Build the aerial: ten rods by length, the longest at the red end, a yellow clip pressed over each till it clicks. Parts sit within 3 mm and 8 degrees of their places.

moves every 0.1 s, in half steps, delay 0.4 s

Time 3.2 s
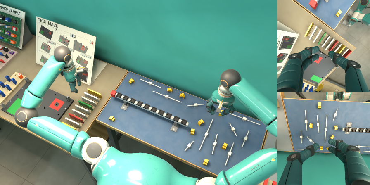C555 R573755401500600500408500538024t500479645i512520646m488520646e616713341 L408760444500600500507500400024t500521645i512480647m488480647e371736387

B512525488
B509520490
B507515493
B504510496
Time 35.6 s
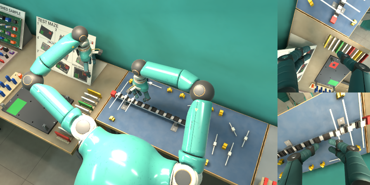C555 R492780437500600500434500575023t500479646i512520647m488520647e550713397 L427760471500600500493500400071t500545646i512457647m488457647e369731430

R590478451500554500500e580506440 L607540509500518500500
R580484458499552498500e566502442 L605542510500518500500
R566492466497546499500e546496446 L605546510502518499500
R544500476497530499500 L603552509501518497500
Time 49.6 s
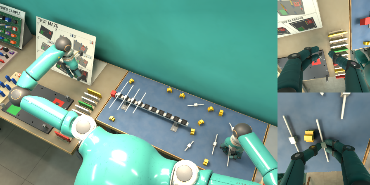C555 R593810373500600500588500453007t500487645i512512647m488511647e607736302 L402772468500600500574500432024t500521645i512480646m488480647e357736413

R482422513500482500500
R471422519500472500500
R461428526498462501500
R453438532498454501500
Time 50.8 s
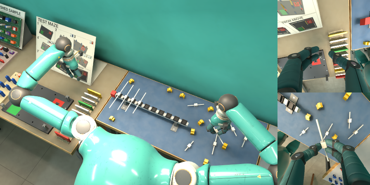C555 R572774387501600500597499524007t500487645i512512647m488510646e608726321 L402772468499600500574500432024t500521645i512480646m488480647e357736413

R427506546501430502500e472476579
R428508545501430502500
R428512545501432502500
R429514547501432502500
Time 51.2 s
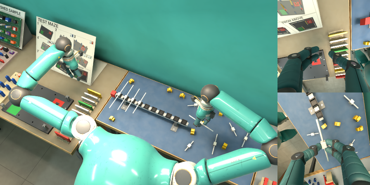C555 R556773397501600500572500569007t500487645i512512647m488510646e605719339 L402772468499600500574500432024t500521645i512480646m488480647e357736413

R428514545503430501500
R428516545503430501500e456504577
R428518545501432502500e450506575
R428518545500432500500e450512573
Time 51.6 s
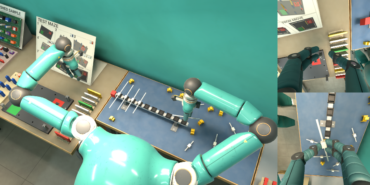C555 R541775407500600499529501596007t500487645i512512647m488510646e598715357 L402772468499600500574500432024t500521645i512480646m488480647e357736413

R428520545502432499500e446516570
R430520545503438501500
R430520545501444502500
R430522545501452502500
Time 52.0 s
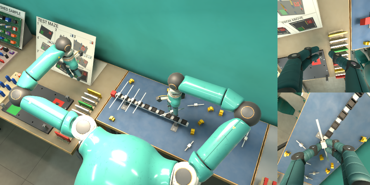C555 R525779417500600499477501597007t500487645i512512647m488510646e589716374 L402772468499600500574500432024t500521645i512480646m488480647e357736413

R432522544503460501500
R440520538503472501500e441512540
R450516531502480499500
R466514522500488500500
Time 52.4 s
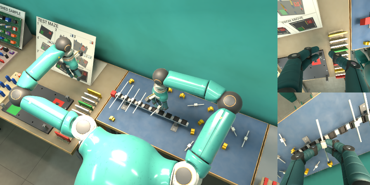C555 R510783427500600499437501578007t500487645i512512647m488510646e576721389 L402772468499600500574501432024t500521645i512480646m488480647e357736413

R480512514t500508497i500491496
R492506506
R498502501503500501500
hold
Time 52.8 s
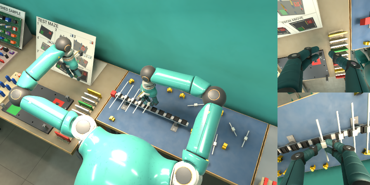C555 R498787434500600500423500564007t500487645i512512647m488510646e564724398 L402772468499600500574500432024t500521645i512480646m488480647e357736413

hold
R501508502
R501518502
R500520500
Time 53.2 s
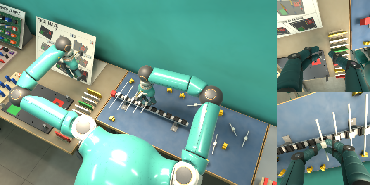C555 R496788436500600500422500563007t500487645i512512647m488510646e561726400 L402772468499600500574500432024t500521645i512480646m488480647e357736413

R500514500
R500510500
R500510500t500507497i500493497m500497499
Rt500502499i500498499m500499500
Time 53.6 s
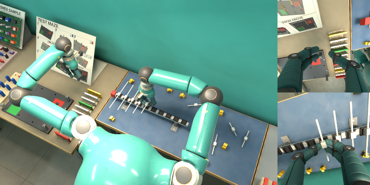C555 R497790436500600500422500563006t500487645i512512647m488510646e561727400 L402772468500600500574500432024t500521645i512480646m488480647e357736413

Rt500499500i500501500m500501500
Rt500498500i500502500m500502500
Rt500497500i500503500m500503500
R500502500t500496500i500504500m500504500
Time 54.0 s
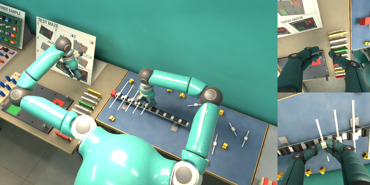C555 R496792436500600500422499563007t500487645i512512647m488511646e561728400 L402772468500600500574500432024t500521645i512480646m488480647e357736413

Rt500495500i500506500m500506500
Ri500504500
hold
Rm500502500
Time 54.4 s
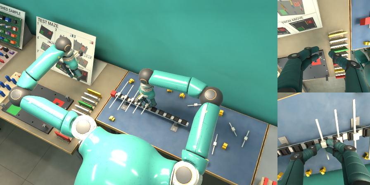C555 R496793436500600500422499563012t500484645i512515647m488513647e562728400 L402772468500600500574500432024t500521645i512480646m488480647e357736413

hold
hold
R500480500
R504462498
R519460489500502500500
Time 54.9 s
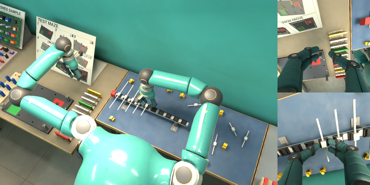C555 R496793436500600500422499563021t500480646i512519647m488519647e561728400 L402772468500600500574500432024t500521645i512480646m488480647e357736413

R542472477e539480474
R572482461499508498500e566482457
R594490446499516498500e587488441
R606496439498528501500e596492426
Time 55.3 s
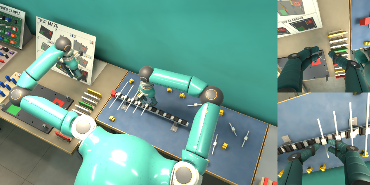C555 R497788436500600501422499563022t500480645i512519647m488519647e562726400 L402772468500600500574500432024t500521645i512480646m488480647e357736413

R607500441498540501500e594494416
R607504441497550499500e583498412
R605506442497554499500e575498405
R605506442499556498500
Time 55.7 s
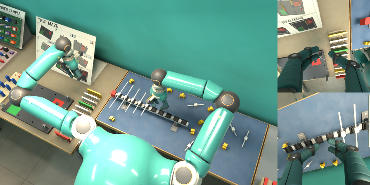C555 R514784426500600501428500570022t500480645i512519647m488519647e575723391 L402772468500600500574500432024t500521645i512480646m488480647e357736413

R606506439499558498500
R606510439497558499500
R607510441498558501500
R605512442499558498500
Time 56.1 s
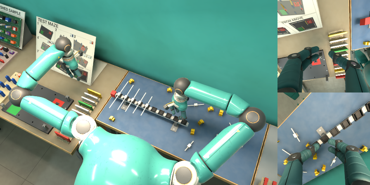C555 R537785413500600500459500591022t500480645i512519647m488519647e594722372 L402772468500600500574500432024t500521645i512480646m488480647e357736413

R604514440499556498500
R605516442499556498500
R603520442499552498500
R589522449499544498500
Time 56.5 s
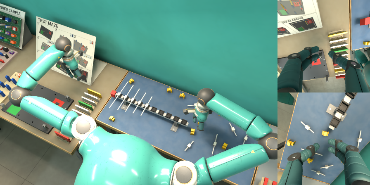C555 R560787400499600500501500600022t500480645i512519647m488519647e607726347 L402772468500600500574500432024t500521645i512480646m488480647e357736413

R571524459499534498500
R546524475500522500500
R525522487500510500500
R511514495
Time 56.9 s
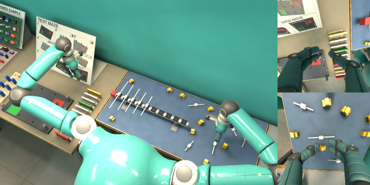C555 R582791388500600500540500592022t500480645i512519647m488519647e610731322 L402772468500600500574500432024t500521645i512480646m488480647e357736413

hold
hold
hold
R498516501500502500500
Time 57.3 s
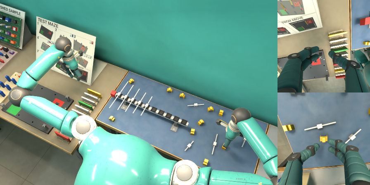C555 R590796383500600500553500585022t500480645i512519647m488519647e609734311 L402772468500600500574500432024t500521645i512480646m488480647e357736413

R496530500
R496534500
R498530501
R500526500
R500520500t500504500i500495499m500496500
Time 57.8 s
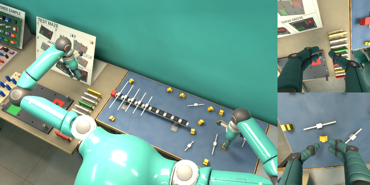C555 R590798383500600500553500585022t500480645i512519647m488519647e609734312 L402772468500600500574500432024t500521645i512480646m488480647e357736413

R500510500t500505500i500494499m500495500
R500504500t500505500i500494500m500495500
Rt500505500i500495500m500495500
Rt500505500i500495500m500495500
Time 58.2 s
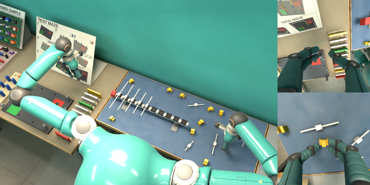C555 R590804383500600500553500585022t500480645i512519647m488519647e610735313 L402772468500600500574500432024t500521645i512480646m488480647e357736413

Rt500505500i500495500m500495500
Rt500499500i500499500m500498500
Rt500505497i500496498m500497498
Rt500509496i500493497m500494497
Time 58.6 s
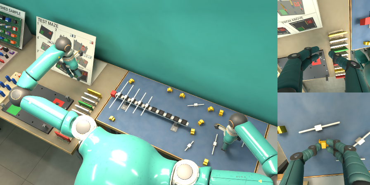C555 R590806383500600500553500585011t500485646i512513647m488514647e610735313 L402772468500600500574500432024t500521645i512480646m488480647e357736413

R500498500t500513494i500492496m500492496
R498484501t500511495
R494466505
R475446513500498500500i500492497
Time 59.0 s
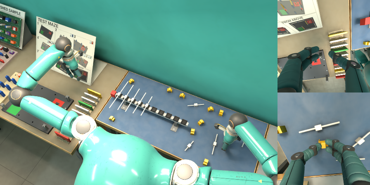C555 R590806383500600500553500585008t500486646i512511647m488512647e610735313 L402772468500600500574500432024t500521645i512480646m488480647e357736413

R454432525500494500500e501480537
R432434539500488500500t500507497i500494498m500495498e501472565
R413442550500482500500e498466589
R400456556498474501500t500508497
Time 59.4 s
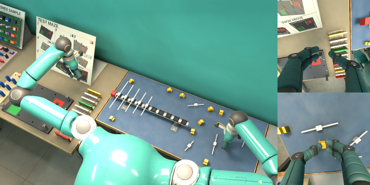C555 R589801384500600500553500585006t500487645i512511646m488511646e610735313 L402772468500600500574500432024t500521645i512480646m488480647e357736413

R395468558498466501500
R393476559500460500500
R393480559501456502500m500494498
R392486557501454502500e454474613
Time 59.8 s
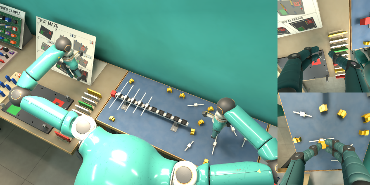C555 R573787393500600500544500590007t500487645i512511646m488511646e610729325 L402772468499600500574500432024t500521645i512480646m488480647e357736413

R391488560501454502500t500509497i500493498e443476611
R391490560501454502500t500508497i500494498e435484608
R393494559501454502500m500495498e429488600
R393494559501454502500m500494498
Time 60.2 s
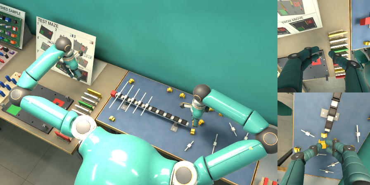C555 R550782405500600500515500599007t500487645i512511646m488511646e605723351 L402772468499600500574501432024t500521645i512480646m488480647e357736413

R392496557501454502500t500509496i500493497
R390500558501454502500t500510496i500492497m500493498
R393500559503454501500m500492497
R393500559503454501500e397506564
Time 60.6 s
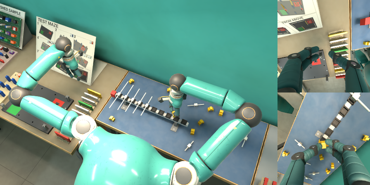C555 R527780418500600500480501598007t500487645i512512647m488512646e590719374 L402772468499600500574501432024t500521645i512480646m488480647e357736413

R393500559503454501500
R393502559503454501500
R393506559501456502500
R393508559500462500500e375524530
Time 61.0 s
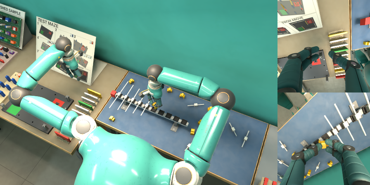C555 R503780431500600499448501585006t500488645i512511647m488511646e571721393 L402772468499600500574501432024t500521645i512480646m488480647e357736413

R397508558502468499500e368520518
R409506552504476500500
R428508544503482501500
R450510531503490501500
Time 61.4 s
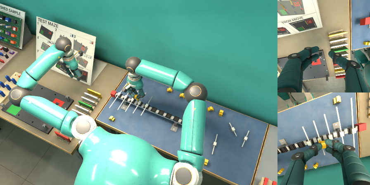C555 R480780443500600499423501563006t500488645i512511647m488511646e546725404 L402772468499600500574501432024t500521645i512480646m488480647e357736413

R469510518503496501500
R484504509t500509496i500493497m500494497
Rt500507497i500494498m500495498
hold
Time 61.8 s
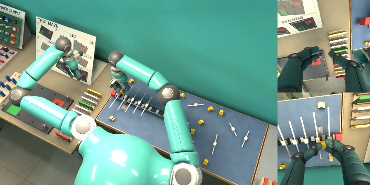C555 R461782453500600499413501549006t500488645i512511647m488511646e519730405 L402772468499600500574500432024t500521645i512480646m488480647e357736413

hold
R498508501
R498514501498498501500
R498518501
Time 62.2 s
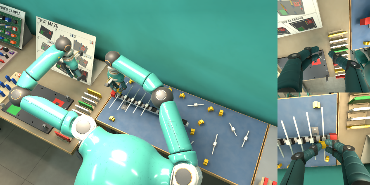C555 R458783455500600500413500548007t500487645i512511647m488511646e513732405 L402772468499600500574500432024t500521645i512480646m488480647e357736413

R500516500
R499516498
R500516500
R500518500
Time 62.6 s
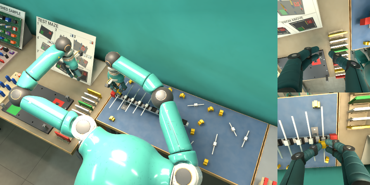C555 R458785455499600499412500548007t500487645i512511647m488511646e513733405 L402772468500600500574500432024t500521645i512480646m488480647e357736413

R500520500
R500522500
R501528502t500509496i500493497m500494498
R501528502t500511496i500492498m500493498
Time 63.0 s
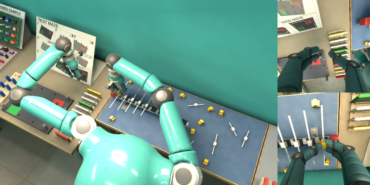C555 R458788455499600499412500548007t500487645i512512647m488511646e513735405 L402772468500600500574500432024t500521645i512480646m488480647e357736413

R500526500i500492498
R500516500
R500506500
R500498500
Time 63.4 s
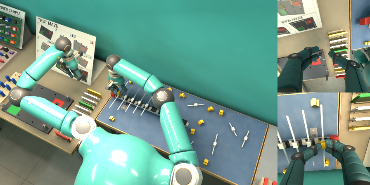C555 R458789455499600500412499548007t500486645i512511646m488510645e514736406 L402772468500600500574501432024t500521645i512480646m488480647e357736413

R500492500
R500490500
hold
hold
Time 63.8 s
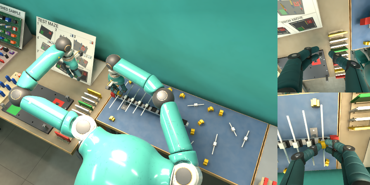C555 R458789455499600499412500548006t500487645i512511646m488510646e514736406 L402772468499600500574500432024t500521645i512480646m488480647e357736413

hold
R500500500t500508497i500493497m500495498
R500508500t500497501i500501500m500502501
Rt500493503i500505502m500505502e497494499
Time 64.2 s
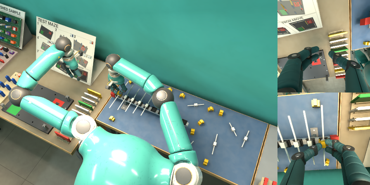C555 R458788455500600499412500548006t500487646i512511647m488510646e513736406 L402772468500600500574500432024t500521645i512480646m488480647e357736413

R500502500t500491503i500506502m500506502
R500486500t500490503i500508502m500508502
R503468497t500496501i500501500m500501500
R519464485t500495500i500505500m500505500
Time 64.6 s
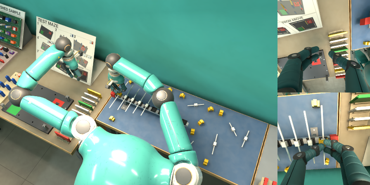C555 R458787455499600499412500548000t500494643i512507645m488506645e513735405 L402772468500600500574500432024t500521645i512480646m488480647e357736413

R541474470t500494500i500507500m500507500
R565488455
R577498441i500504500m500505500e620478498
R587506430e625480490
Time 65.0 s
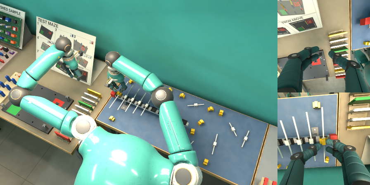C555 R458783454499600499412500548010t500485646i512513647m488512647e513733405 L402772468500600500574500432024t500521645i512480646m488480647e357736413

R595510424498498501500e625486481
R599512422498496501500e623490471
R599518422497496499500
R599518422497496499500
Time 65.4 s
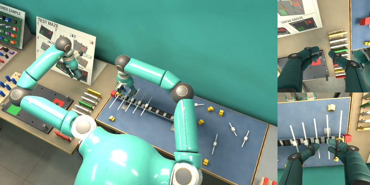C555 R473781444500600500412500548023t500479646i512520647m488519647e533727406 L402772468500600500574500432024t500521645i512480646m488480647e357736413

R601520423497496499500
R602520425497494499500e605506437
R603520427499494498500e600504426
R604520429499496498500e597514419
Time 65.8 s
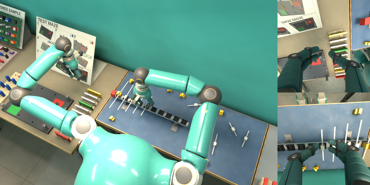C555 R494784427500600500411500546023t500479646i512520647m488520647e560725400 L402772468500600500574500432024t500521645i512480646m488480647e357736413

R606520433499496498500e592516408
R609522435497494499500e587518395
R610522437e577520384
R612522441499496498500e571520369
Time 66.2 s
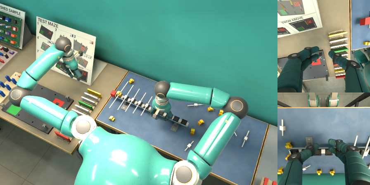C555 R516788411500600501409500542023t500479646i512520647m488520647e583726387 L402772468500600500574500432024t500521645i512480646m488480647e357736413

R614522446502494499500e552520362
R617522454e537516358
R620522459499496498500
R611520470
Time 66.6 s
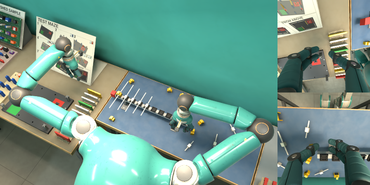C555 R540793397500600500408500539023t500479646i512520647m488520647e602730364 L402772468500600500574500432024t500521645i512480646m488480647e357736413

R596518483499496498500
R573516496
R549514502
R526508504
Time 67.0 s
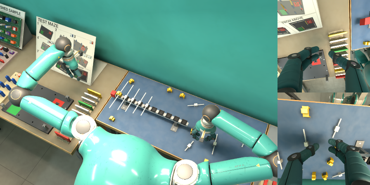C555 R564798388499600500407499536023t500479646i512520647m488520647e611734333 L402772468500600500574500432024t500521645i512480646m488480647e357736413

R510502502
hold
hold
R500502500
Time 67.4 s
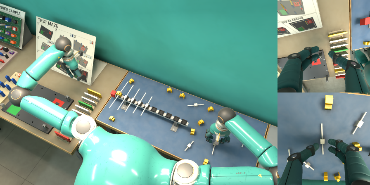C555 R578801387499600500406499535023t500479646i512520647m488520647e611735321 L402772468500600500574500432024t500521645i512480646m488480647e357736413

R500514500
R500528500499502498500
R500534500
R500532500500502500500
R500524500
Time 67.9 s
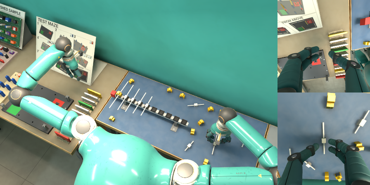C555 R579801387500600500406500535023t500479646i512520647m488520647e611736321 L402772468500600500574500432024t500521645i512480646m488480647e357736413

R500518500t500505500i500495500m500496500
R500510500t500506500m500495500
R500506500i500495500
Rt500506500i500494500m500495500
